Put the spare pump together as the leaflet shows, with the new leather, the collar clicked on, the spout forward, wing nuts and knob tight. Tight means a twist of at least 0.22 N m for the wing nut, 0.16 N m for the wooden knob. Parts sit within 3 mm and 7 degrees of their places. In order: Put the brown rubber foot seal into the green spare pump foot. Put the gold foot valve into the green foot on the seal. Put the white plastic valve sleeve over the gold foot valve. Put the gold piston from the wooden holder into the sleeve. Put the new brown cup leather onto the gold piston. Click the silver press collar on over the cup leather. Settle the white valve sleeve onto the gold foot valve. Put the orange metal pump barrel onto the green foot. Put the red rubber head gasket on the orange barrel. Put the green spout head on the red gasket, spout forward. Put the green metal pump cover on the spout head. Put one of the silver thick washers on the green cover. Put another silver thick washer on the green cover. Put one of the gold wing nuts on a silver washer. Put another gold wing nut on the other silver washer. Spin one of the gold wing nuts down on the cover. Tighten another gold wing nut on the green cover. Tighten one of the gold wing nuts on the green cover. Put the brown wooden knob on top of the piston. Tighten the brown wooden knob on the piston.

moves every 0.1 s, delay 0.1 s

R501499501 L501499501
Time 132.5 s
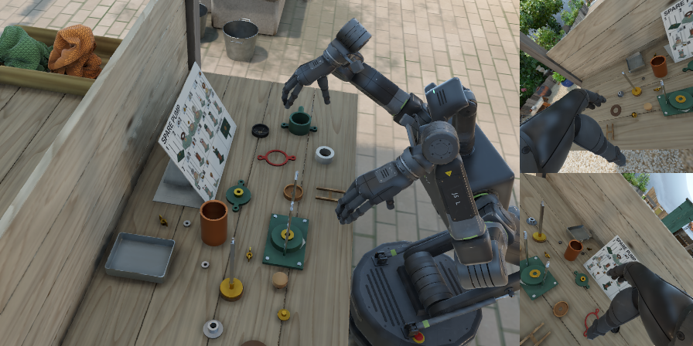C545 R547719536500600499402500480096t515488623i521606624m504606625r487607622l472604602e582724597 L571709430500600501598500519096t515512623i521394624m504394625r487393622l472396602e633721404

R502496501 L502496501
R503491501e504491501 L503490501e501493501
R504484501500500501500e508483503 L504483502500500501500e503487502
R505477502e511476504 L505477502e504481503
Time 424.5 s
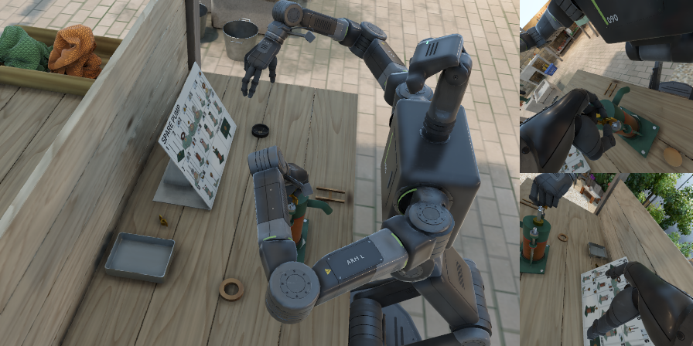C545 R514725561495600493436491424096t515488623i524603625m507606625r490540566l479539560e597708605 L536747467500600499436500423005t517467606i518439607m506455563r490458556l478458551e529711376

L501502499500500501500
L501503500500500502500
L502504500500500503500
L502505500
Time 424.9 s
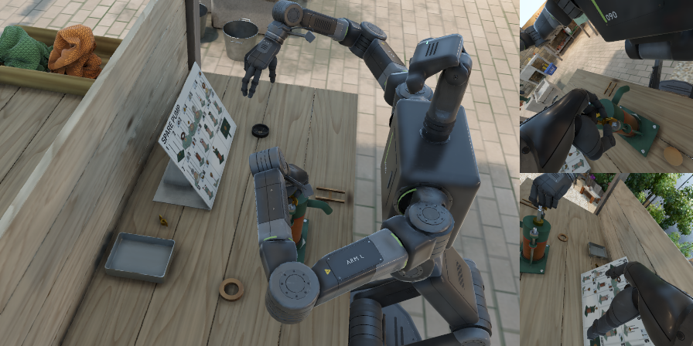C545 R514725561495600493436491424096t515488623i524603625m507606625r490540566l479539560e597708605 L536748467499600499436498423005t517467606i518439607m506455563r490458556l478458551e529711376

L502506499
L501506499
L500505499
L500505500
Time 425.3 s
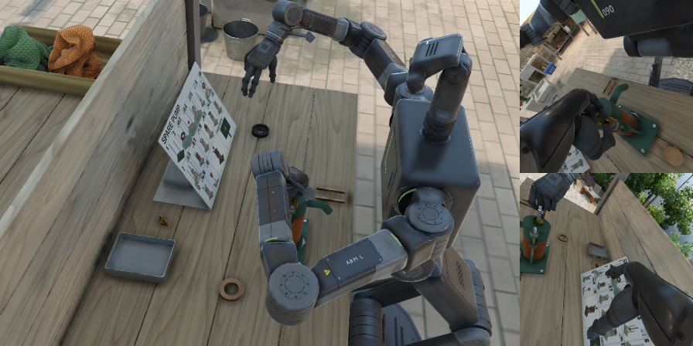C545 R514725561495600493436491424096t515488623i524603625m507606625r490540566l479539560e597708605 L536751468498600499436497423005t517467606i518439607m506455563r490458556l478458551e529713376

L501506500
L501506500
L501505499
L501504499
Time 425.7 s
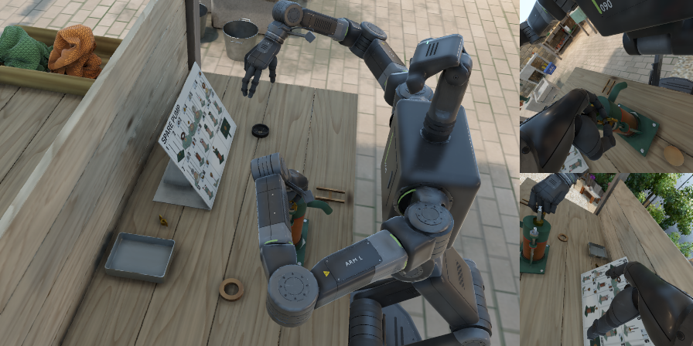C545 R514725561495600493436491424096t515488623i524603625m507606625r490540566l479539560e597708605 L536753468497600499436498423005t518467606i519440607m506455563r490458556l478458551e529714376

hold
Lt501495499r500499499
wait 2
Lt500497499i500502499
Lt500500499i500500501
Lt500501500i500499500r500501500
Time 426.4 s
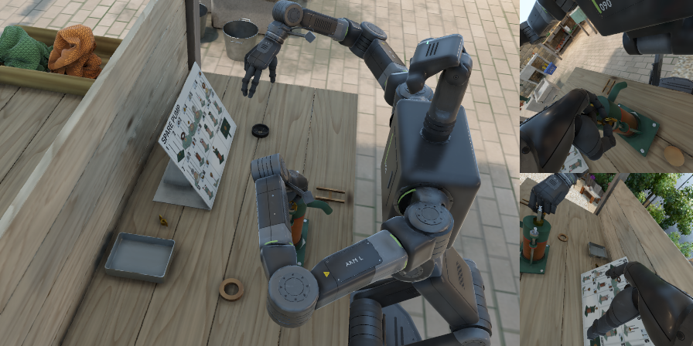C545 R514725561495600493436491424096t515488623i524603625m507606625r490540566l479539560e597708605 L536754468497600499436498423006t518467606i518440607m506455563r490457556l478458551e529714376

Lt500502500i500498500
Lt500503501i500497500
Lt500503501i500497500
Lt499506501i499495500m500501505r500501502l500502502
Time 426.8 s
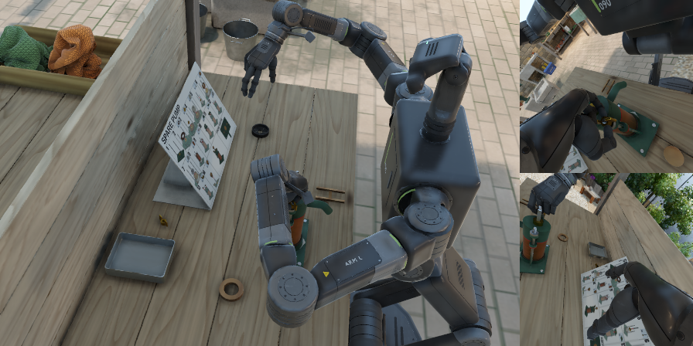C545 R514725561495600493436491424096t515488623i524603625m507606625r490540566l479539560e597708605 L536755468498600499436498423010t518470606i518437607m506455562r490458556l478458551e529714376

Lt499504500m500500506r500501506l501502503
Li499497501m500501511r500501505l501502506
Lm500500509
L500499499m499499509r500500502
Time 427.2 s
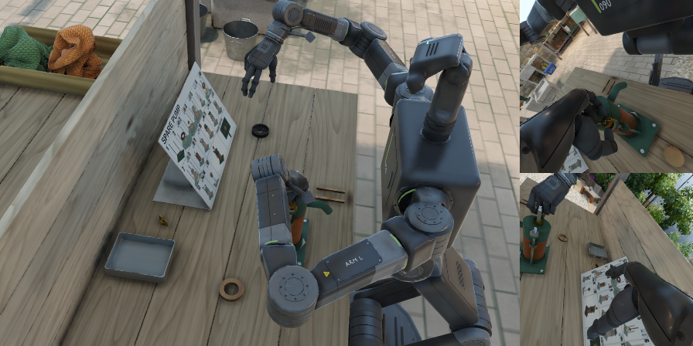C545 R514725561495600493436491424096t515488623i524603625m507606625r490540566l479539560e597708605 L536754468497600499436498423015t517475606i517432607m507457568r490459561l479461556e529714376

L501495499m499498509r500500502l500500502
L501490499m499499509r500500502l500500502
L501485499m500499507r500500502e499490501
L500481500m500500501r500500502l500500501e498487502
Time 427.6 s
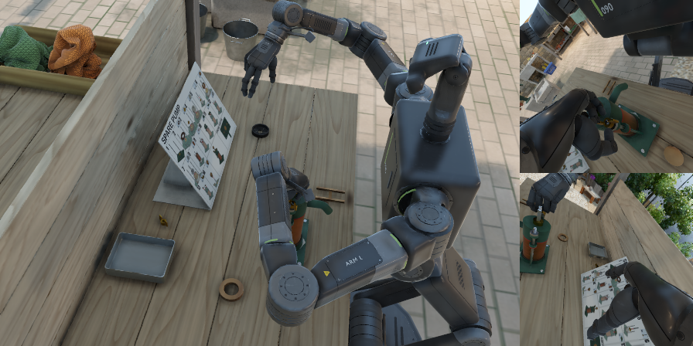C545 R514726561495600493436491424096t515488623i524603625m507606625r490540566l479539560e597708605 L536751468498600499436498423016t517475606i517432608m506456578r490460564l479461559e529713376

L500477499m500501498r500500502
L501481499m500501498
L501488499m500501498
L501497499m500501498
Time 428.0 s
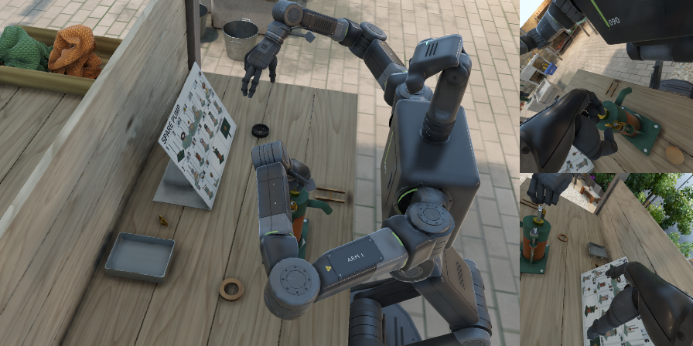C545 R514725561495600493436491424096t515488623i524603625m507606625r490540566l479539560e597708605 L536744468497600499436497423016t517475606i517432608m506457577r490460566l479461559e528708377

Lm500500498
Lm500500498
L500499498
L497498494501496500500
L493496488501491500500
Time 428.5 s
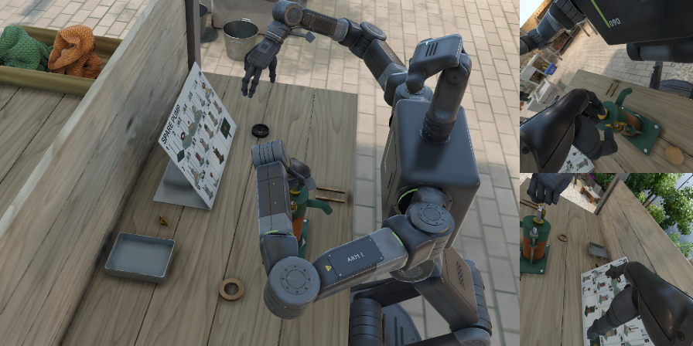C545 R514725562495600493436491424096t515488623i524603625m507606625r490540566l479539560e597708605 L536743467498600499437498422015t517475606i517432608m506457575r490460566l479461559e529708376

L487494479501486499500
L481491471501483499500
L475489465502481499500
L471487461502481499500e527496466
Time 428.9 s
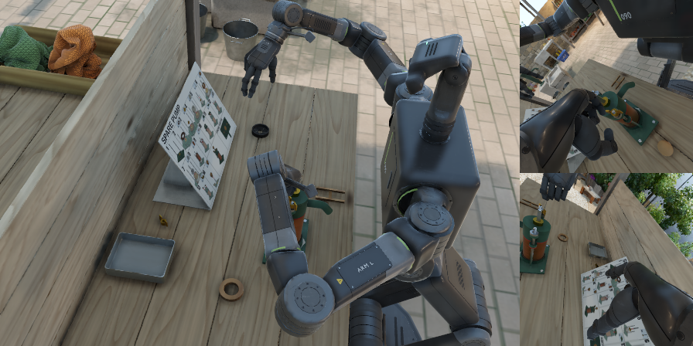C545 R514725561495600493436491424096t515488623i524603625m507606625r490540566l479539560e597708605 L528740457499600501456500410015t517475606i517432608m506457575r490460566l479461559e536708364

L469486458501480499500e529494467
L468485457501480499500e528495471
L467486456502480499500e527496475
L466486456502480499500
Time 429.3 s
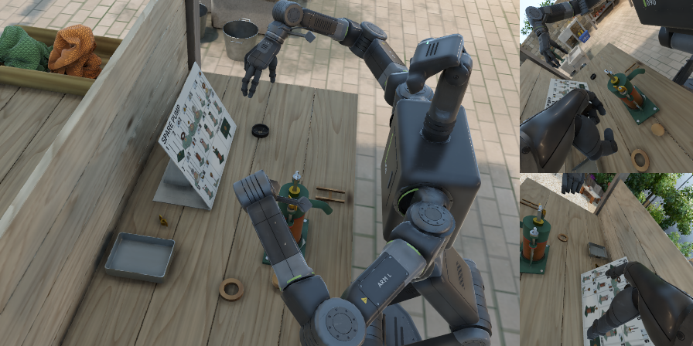C545 R514725561495600493436491424096t515488623i524603625m507606625r490540566l479539560e597708605 L517736442500600503479503402015t517475606i517432608m506457575r490460566l479461559e545706355

L467486456501479500500
L468486457501479500500
L469486459502480500500
L470487461502480500500
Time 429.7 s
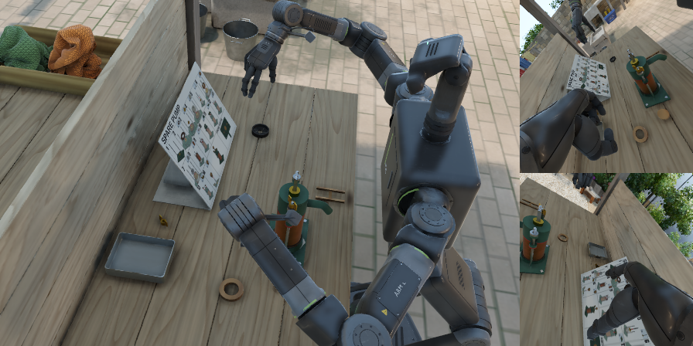C545 R514725561495600493436491424096t515488623i524603625m507606625r490540566l479539560e597708605 L504730425500600505509505401015t517475606i517432608m506457575r490460566l479461559e555706347

L475490466501481500500
L479492471501483500500
L486494480501487501500
L491496487501490501500
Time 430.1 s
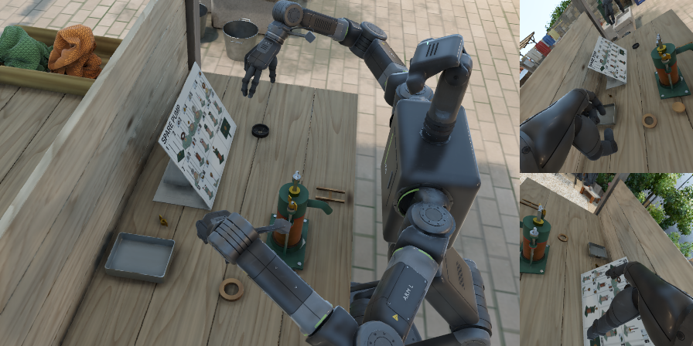C545 R514725561495600493436491424096t515488623i524603625m507606625r490540566l479539560e597708605 L494727412499600508533508406015t517475606i517432608m506457575r490460566l479461559e560705344

L497497495500494501500
hold
hold
L500500500
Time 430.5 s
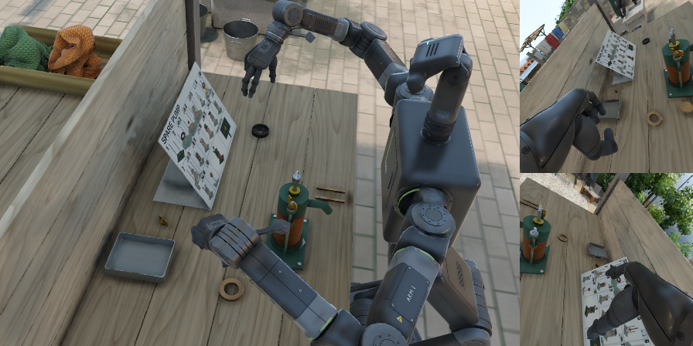C545 R514725561495600493436491424096t515488623i524603625m507606625r490540566l479539560e597708605 L493726410497600508540508409015t517475606i517432608m506457575r490460566l479461559e561705343

hold
B500500497
B500500487
B499500472
B498499458
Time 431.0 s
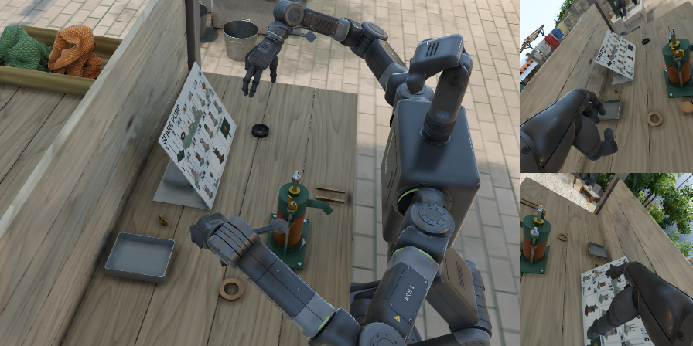C545 R515725562495600493435491424096t515488623i524603625m507606625r490540566l479539560e599708605 L492726411497600508539508408015t517475606i517432608m506457575r490460566l479461559e560705344

B497499446
B497499436
B497499429
B497499425
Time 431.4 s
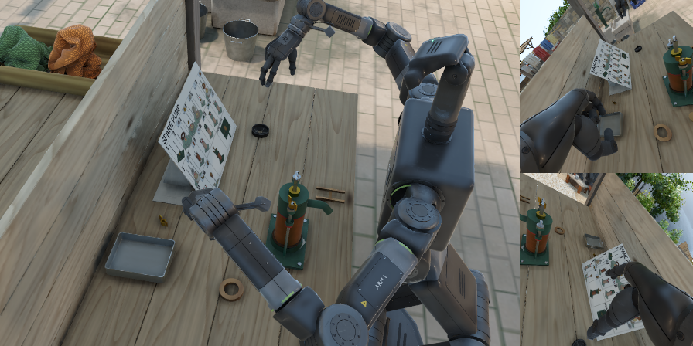C545 R534725579494600494423491437096t515488623i524603625m507606625r490540566l479539560e628708606 L485726434499600508522508403015t517475606i517432608m506457575r490460566l479461559e537705358

B497499424
B497499427
L501499499 B497499432
B498499442
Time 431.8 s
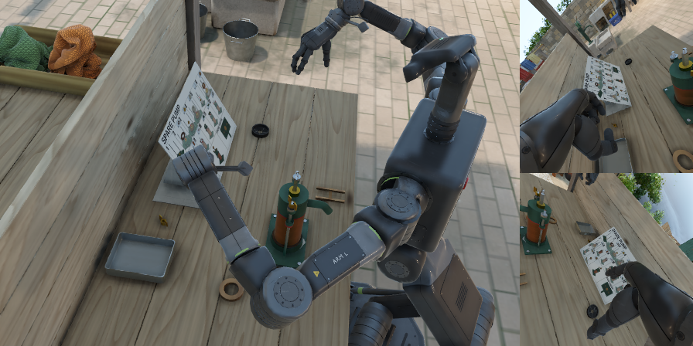C545 R558725592493600495412491453096t515488623i524603625m507606625r490540566l479539560e652708602 L481726460500600508503508400015t517475606i517432608m506457575r490460566l479461559e520705372

B498499452
B499499466
B499500481
hold
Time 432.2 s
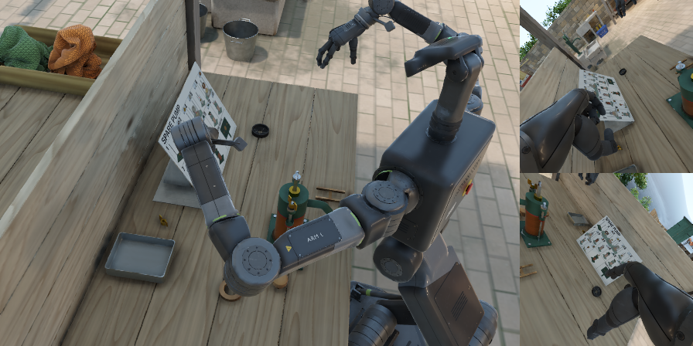C545 R577725599492600496406491466096t515488623i524603625m507606625r490540566l479539560e672708595 L482726479501600508488508401015t517475606i517432608m506457575r490460566l479461559e508705387

hold
hold
hold
hold
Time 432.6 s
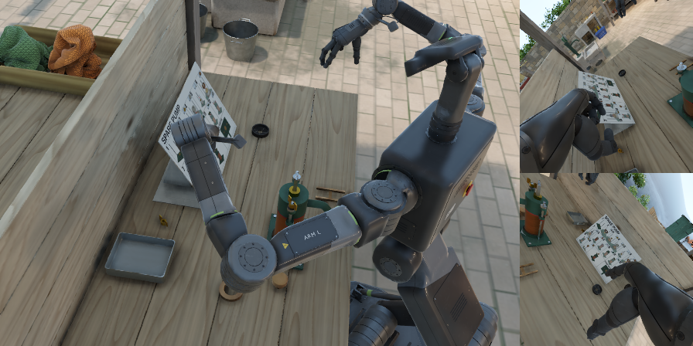C545 R579725599492600496406491467096t515488623i524603625m507606625r490540566l479539560e673708594 L482726480501600508487508401015t517475606i517432608m506457575r490460566l479461559e507705388

L495507502500503502500t500501500i500499500
L489516504500505505500
L482528508499507507500
L478536510500508507500
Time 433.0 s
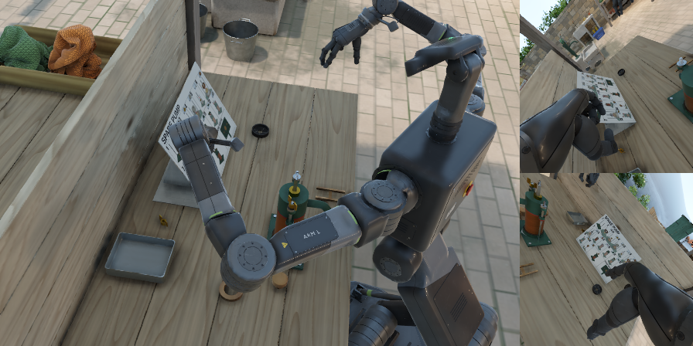C545 R579725599492600496406491467096t515488623i524603625m507606625r490540566l479539560e673708594 L480729481499600508484508402016t517475606i517431608m506457575r490460566l479461559e507706389

L475542511500508507500
L474544509500508507500
L473545509500508507500
L472546509501508507500e493513518
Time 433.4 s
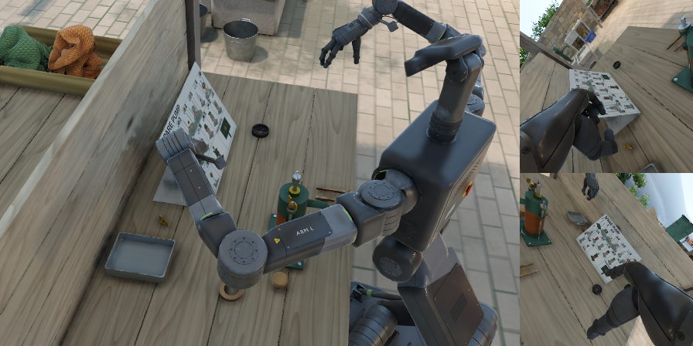C545 R579725599492600496406491467096t515488623i524603625m507606625r490540566l479539560e673708594 L470745485490599508472505404017t517475606i517431608m506457575r490460566l479461559e504711394

L472545510501507507500
L473544511501507507500
L474545511502507507500
L475544511502507508500
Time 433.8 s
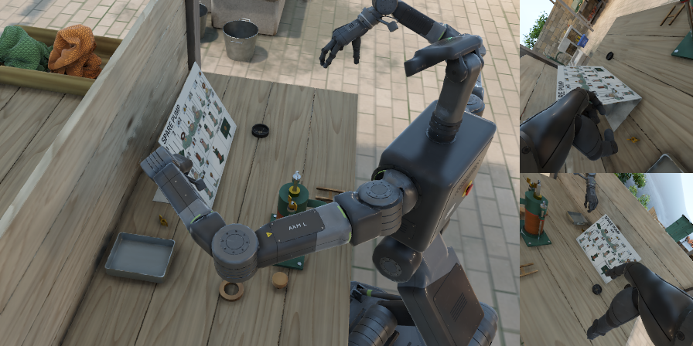C545 R579725599492600496406491467096t515488623i524603625m507606625r490540566l479539560e673708594 L456767490482598511460503408017t517475606i517431608m506457575r490460566l479461559e500719406

L475545511502507508500
L476546511502508507500
L480544508502508507500e499519532
L486539506502507506500
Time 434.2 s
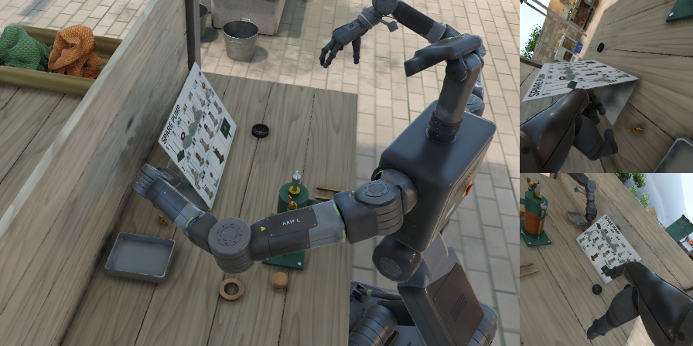C545 R579725599492600496406491467096t515488623i524603625m507606625r490540566l479539560e673708594 L447783494475596515452501412017t517475606i517431608m506457575r490460566l479461559e500727415

L494532502501504504500
L502525499
L503514498
hold
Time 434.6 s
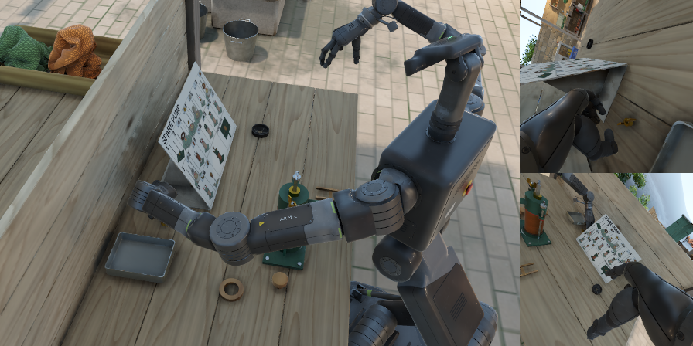C545 R579725600492600496406491467096t515488623i524603625m507606625r490540566l479539560e673708594 L443799496471594518446500416017t517475606i517431608m506457575r490460566l479461559e501733423

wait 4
L501498500
hold
L501498500
hold
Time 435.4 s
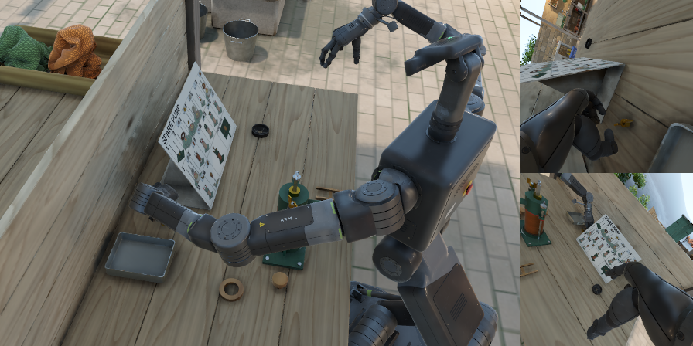C545 R579725599492600496406491467096t515488623i524603625m507606625r490540566l479539560e673708594 L443799496470594518446499416017t517475606i517431608m506457575r490460566l479461559e501733423

hold
L499507499500501500500
L497516499500502500500
L498523499
L499523500500501501500
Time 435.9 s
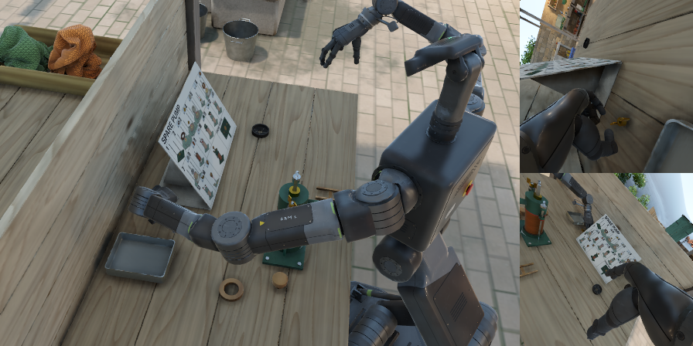C545 R579725599492600496406491467096t515488623i524603625m507606625r490540566l479539560e673708594 L443803496471594519445500417017t517475606i517431608m506457575r490460566l479461559e501735426

L501520499
L501515499
L501508498
hold
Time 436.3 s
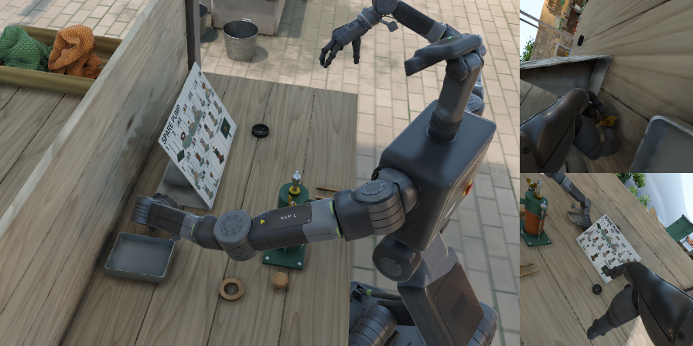C545 R579725599492600496406491467096t515488623i524603625m507606625r490540566l479539560e673708594 L442811496470594519444499417017t517475606i517431608m506457575r490460566l479461559e502739431

hold
Lt500497500i500503500
Lt500495500i500505500
Li500505500
Li501505500
Lt501498500i501505500
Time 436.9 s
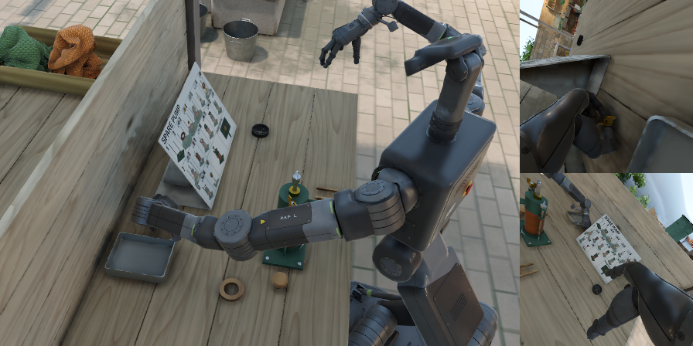C545 R579725600492600496406491467096t515488623i524603625m507606625r490540566l479539560e673708594 L443811496470594519444499417011t517471606i517435608m506457575r490460566l479461559e503739431

Li501505500
Lt500498500i500505500
Lt500497500i500501500
Lt500499499i500502498m500499499
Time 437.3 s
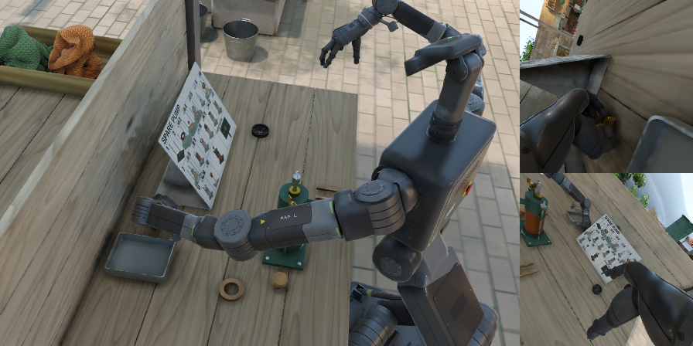C545 R579725600492600496406491467096t515488623i524603625m507606625r490540566l479539560e673708594 L443811496470594519444499417006t518470607i518440609m506457575r490460566l479461559e503739431

Lt501497498i501504497m500500498r500500498l500500498
Lt501496498i501506497m500500497r500500497l501500497
Lt500496498m500500497
Lt500496498i501506498m500500497r500500497l501499497
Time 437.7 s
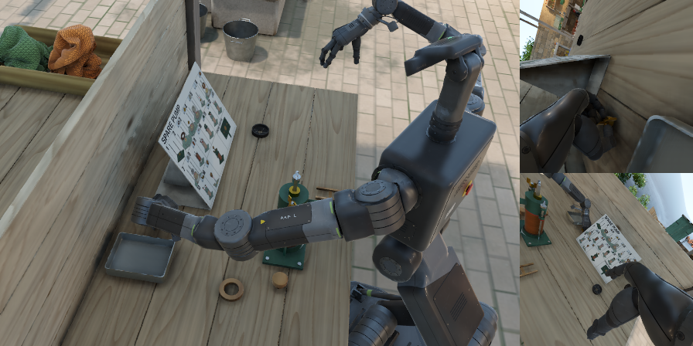C545 R579725600492600496406491467096t515488623i524603625m507606625r490540566l479539560e673708594 L442811496470594519444499417005t518468606i518441607m506457573r490460564l479461558e503739431

Lt500496498m500500497r500500497
Lm500500497l500500498
Lm500500497r500500497l500500498
hold
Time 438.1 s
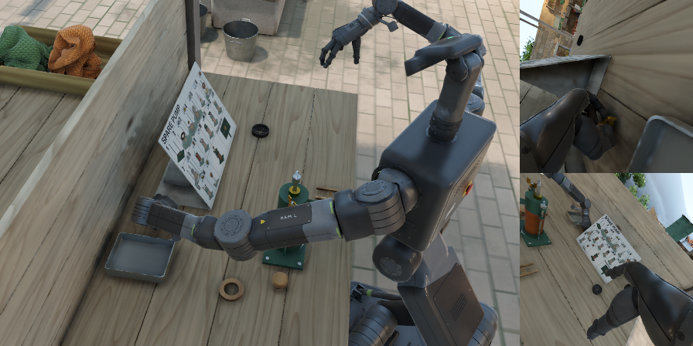C545 R579725599492600496406491467096t515488623i524603625m507606625r490540566l479539560e673708594 L443811496470594519444499417004t518467606i518441608m506457569r491460561l479460555e503739431

Lm500500497r500499497l500499498
L500497500
L500492500
L500486500m500499498r499499499l500499499
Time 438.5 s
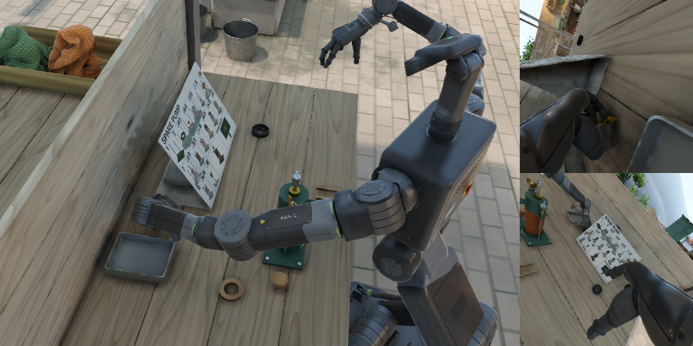C545 R579725599492600496406491467096t515488623i524603625m507606625r490540566l479539560e673708594 L442811496470594519444499417004t518467606i518441608m506457565r491459557l479459552e503739431

L500483499
L501485498
Li501507497m500499499r500499499
hold
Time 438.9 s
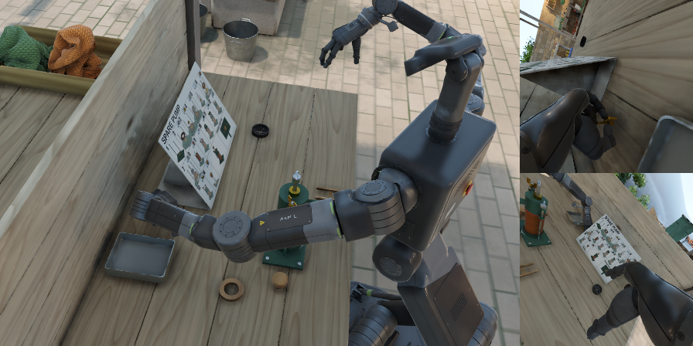C545 R579725599492600496406491467096t515488623i524603625m507606625r490540566l479539560e673708594 L442806496470594519444499417005t518467606i518441608m506456563r490458557l478458551e502737428

L500499500
hold
hold
L506494496e498495488
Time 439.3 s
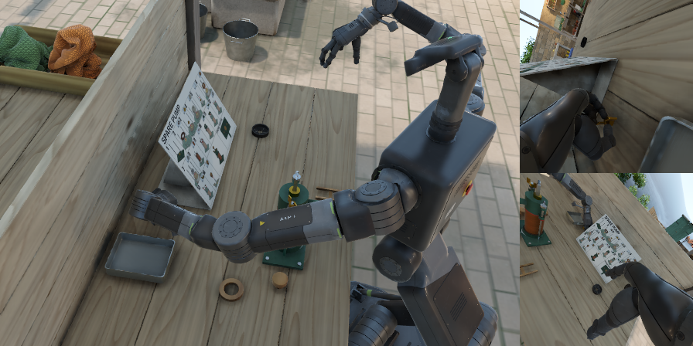C545 R579725600492600496406491467096t515488623i524603625m507606625r490540566l479539560e673708594 L442805496470594519444499417005t518467606i518441608m506455563r490458556l478458551e502737428

L512489492e497492475
L519482489
L526476489501499500500
L535469489501498500500
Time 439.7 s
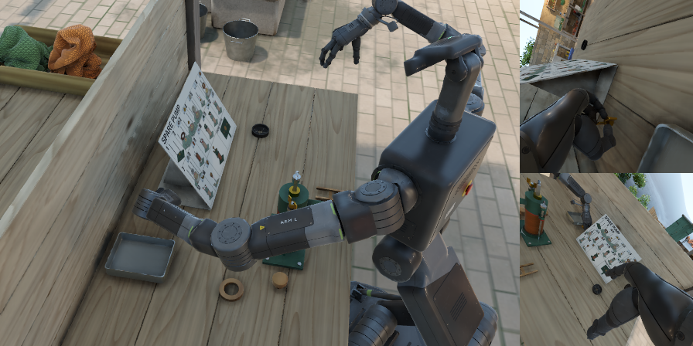C545 R579725599492600496406491467096t515488623i524603625m507606625r490540566l479539560e673708594 L446802494470594519444499417005t518467606i518441608m506455563r490458556l478458551e501734419

L541464490500497499500
L544462495500497499500
L545462502500497499500
L547463509500496500500
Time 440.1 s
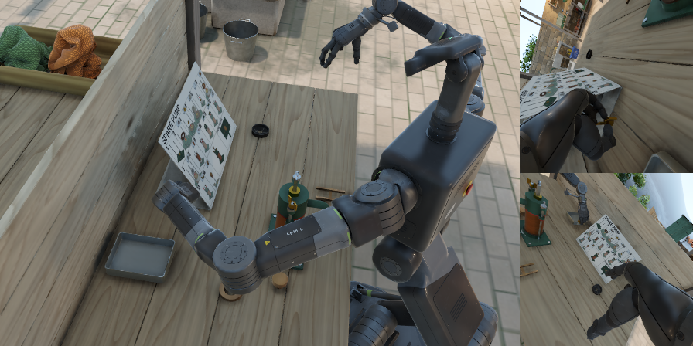C545 R579725599492600496406491467096t515488623i524603625m507606625r490540566l479539560e673708594 L462788490469593518448499415005t518467606i518441608m506455563r490458556l478458551e504726400

L546463514501494500500
L544465518501493500500e499484496
L541466521500493500500
L540468526500492500500
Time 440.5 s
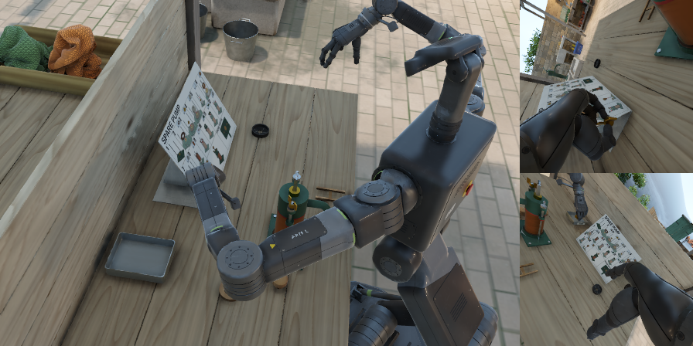C545 R579725599492600496406491467096t515488623i524603625m507606625r490540566l479539560e673708595 L482772496467593515456499410005t518467606i518441608m506455563r490458556l478458551e504718395

L539470530500490500500
L538471533500489500500
L537472535500488501500
L536472537500486501500
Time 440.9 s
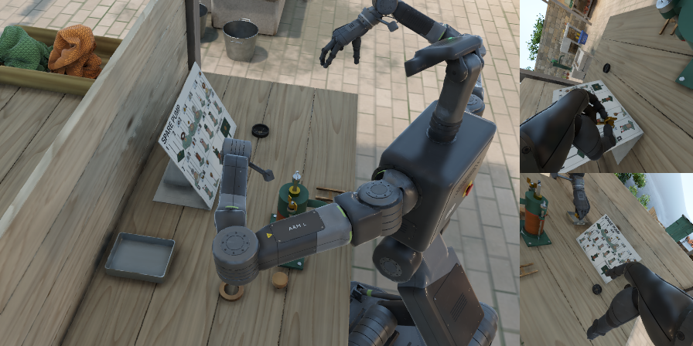C545 R579725599492600496406491467096t515488623i524603625m507606625r490540566l479539560e673708595 L495762507465593511466498406005t518467606i518441608m506455563r490458556l478458551e501717402

L535473540500485502500
L532475543500484502500e492489566
L530477545500483501500
L529477546500483500500
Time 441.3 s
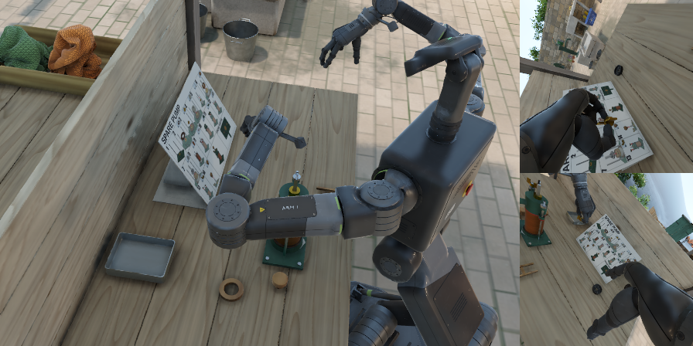C545 R579725600492600496406491467096t515488623i524603625m507606625r490540566l479539560e673708594 L510750526461592502489497401005t518467606i518441608m506455563r490458556l478458551e496713433

L529479546500484500500
L529481546501484499500
L528485544502483498500
L523488537502484497500
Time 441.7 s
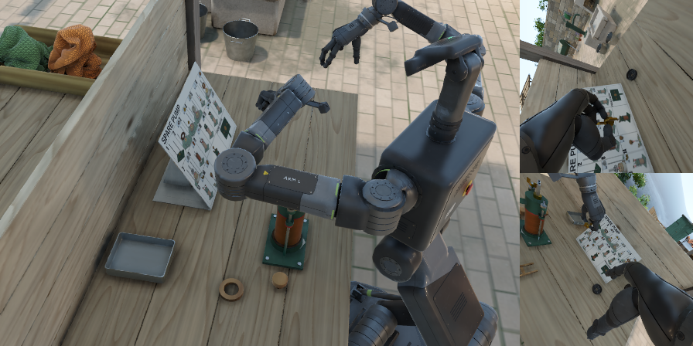C545 R579726600492600496406491467096t515488623i524603625m507606625r490540566l479539560e673708594 L520743543462592494509497400005t518467606i518441608m506455563r490458556l478458551e500709455

L518491529502485498500e522490542
L511494518502488499500t499497498i501506497
L507496509502491500500t499499499i501504498m500500501
L503498503501495500500t499500499m500501503r500500502l500501501
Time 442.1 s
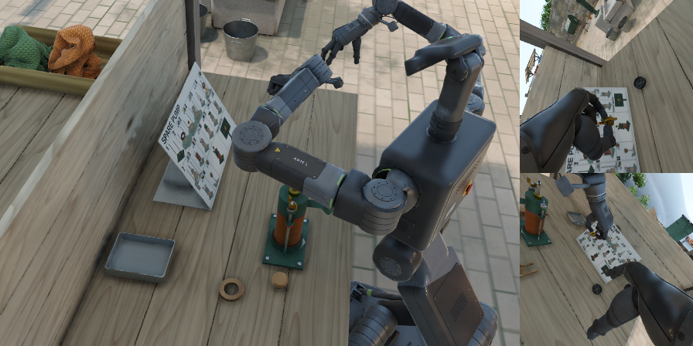C545 R579726600492600496406491467096t515488623i524603625m507606625r490540566l479539560e673708595 L529740556467594488530499405005t518467606i518441608m506455563r490458556l478458551e508706473

Lr500501503l500501502
Lm500501503
Li500503498l501500502
hold
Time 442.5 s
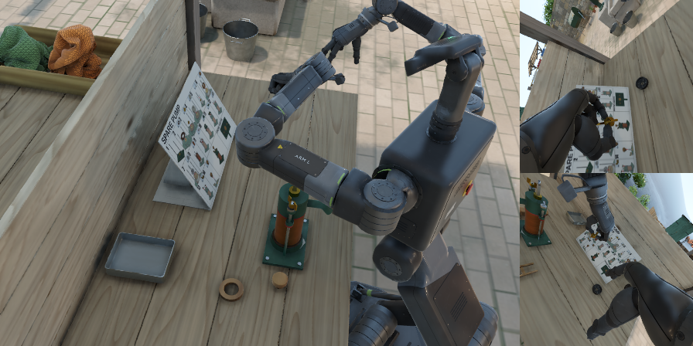C545 R579725600492600496406491467096t515488623i524603625m507606625r490540566l479539560e673708595 L529739557467594487535499406005t517468606i519441608m506456566r490458559l478459553e510705475

hold
hold
L500499497
hold
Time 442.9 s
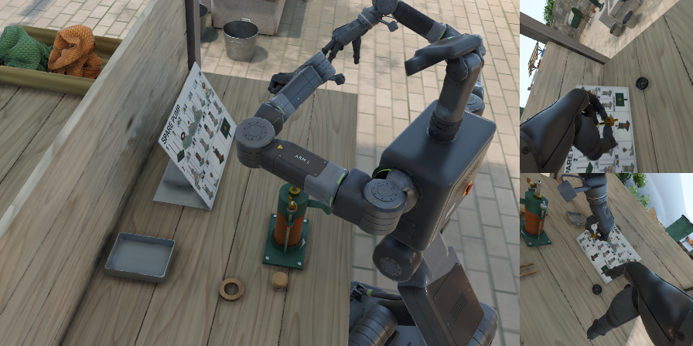C545 R579725600492600496406491467096t515488623i524603625m507606625r490540566l479539560e673708595 L529739557467594487534499406005t517468606i518441608m506456567r490458559l479459554e510705475

hold
hold
hold
B496499507
B488497521
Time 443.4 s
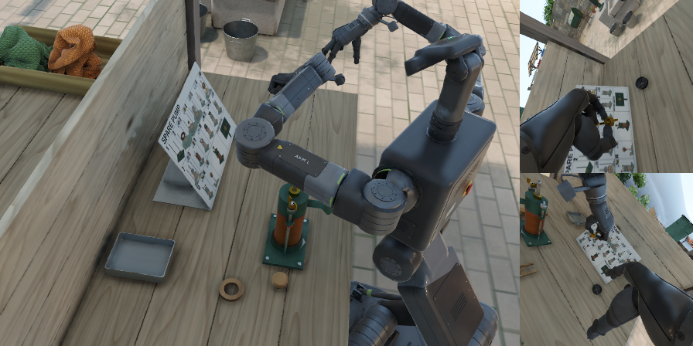C545 R579725600492600496406491467096t515488623i524603625m507606625r490540566l479539560e673708595 L529740556467594487534499406005t517468606i518441608m506456567r490458559l479459554e509706474

B480494536
B473491549
B467489560
B462488569
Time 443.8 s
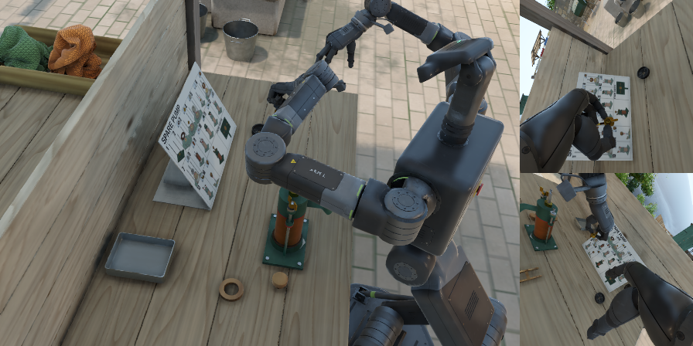C545 R573725591493600495410491457096t515488623i524603625m507606625r490540566l479539560e669708596 L529739542469594484545499411005t517468606i518441608m506456567r490458559l479459554e517705462

B459487573
B459486575
L499500499 B459486575
B463488568
